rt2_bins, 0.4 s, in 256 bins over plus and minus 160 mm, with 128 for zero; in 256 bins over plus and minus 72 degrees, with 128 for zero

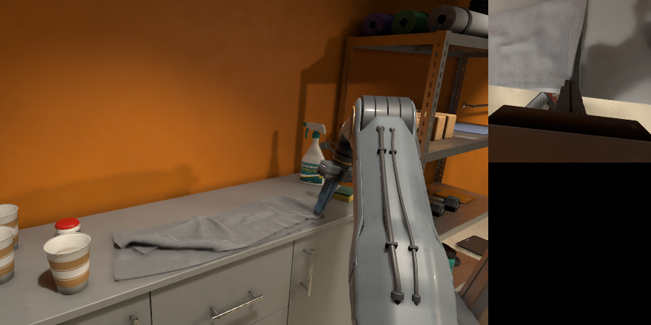R 117 -766 900, 30 1 -95, -74 -62 -24, 3. Camera 190 274 1349, 17 -94 -28, -98 -19 3

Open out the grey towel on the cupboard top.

0 122 130 124 128 128 128 255
